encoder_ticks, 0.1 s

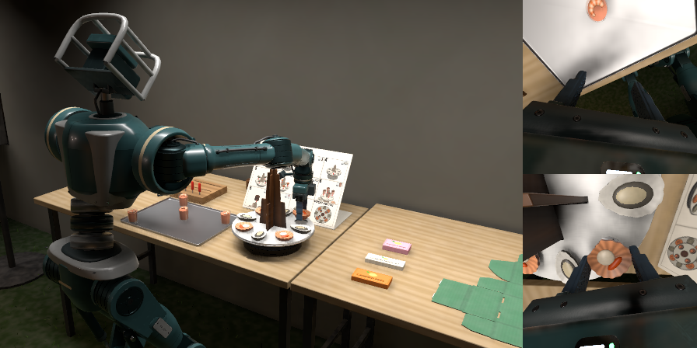R joints 89 31 -113 54 -76 71 90, 596 -289 852, -1 0 -100, 94 35 -1, 61. L joints 65 52 -73 129 76 -97 39, 341 180 911, 1 0 -100, -58 -82 0, 73. Torso joints 392. Base. Camera -759 -1151 1543, 75 58 -32, 61 -79 0
3061,2398,761,2660,1182,2859,3076,61,2793,2640,1216,3520,2916,943,2491,73,392,0,0,2048

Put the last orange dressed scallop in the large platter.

3052,2400,759,2666,1178,2847,3092,58,2793,2640,1216,3520,2916,943,2491,73,392,0,0,2048
